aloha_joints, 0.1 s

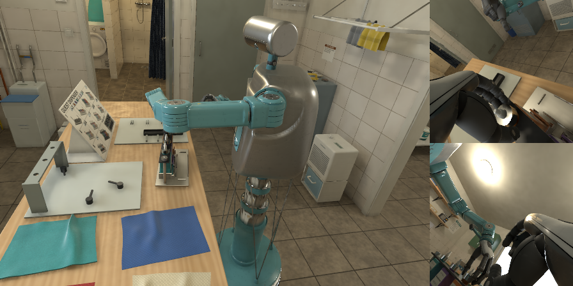R joints -13 14 23 119 121 -74 -77, 332 -189 204, 40 84 -37, 16 33 93, 22, tips 17 21 106, 17 72 108, 6 44 74. L joints 91 23 -97 86 109 -51 -38, 462 -4 152, 0 2 -100, 4 100 2, 42, tips 15 -18 124, 24 -75 125, 6 -75 125. Torso joints 391. Base. Camera 143 1079 740, 7 -87 -49, -99 -13 8
[1.584, 0.397, -1.694, 1.504, 1.897, -0.887, -0.656, 0.44, 0.015, -0.018, 0.124, 0.024, -0.075, 0.125, 0.006, -0.075, 0.125, -0.229, 0.237, 0.398, 2.075, 2.111, -1.286, -1.336, 0.23, 0.017, 0.021, 0.106, 0.017, 0.072, 0.108, 0.006, 0.044, 0.074, 0.391, 0.000, 0.000, 0.000]

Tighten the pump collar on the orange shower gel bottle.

[1.698, 0.440, -1.847, 1.683, 1.629, -0.674, -0.058, 0.44, 0.015, -0.018, 0.124, 0.024, -0.075, 0.125, 0.006, -0.075, 0.125, -0.228, 0.239, 0.399, 2.080, 2.111, -1.284, -1.330, 0.23, 0.017, 0.021, 0.106, 0.017, 0.073, 0.108, 0.006, 0.044, 0.074, 0.389, 0.000, 0.000, 0.000]
